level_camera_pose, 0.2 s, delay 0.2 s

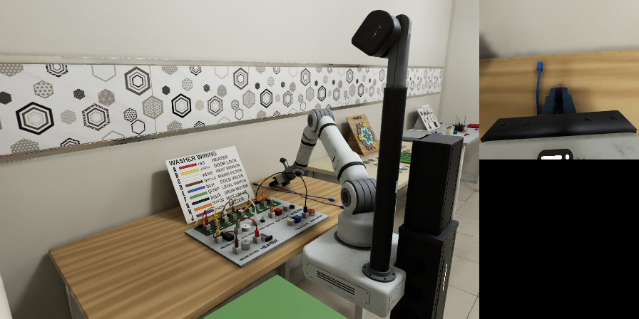R 170 580 1674, -58 57 58, 71 0 71, 12. Base. Camera 1415, -1 25 97, 100 3 0
R543645669442557558571500571012 B500500500

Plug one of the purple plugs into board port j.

R541630662440565547565505576000
